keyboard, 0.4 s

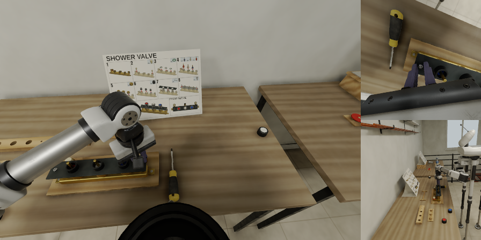R -129 456 247, -1 100 0, -80 -1 -60, 16. Base. Head -6 47. Camera 557, 0 73 68, 100 0 0

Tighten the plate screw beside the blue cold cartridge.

> x16
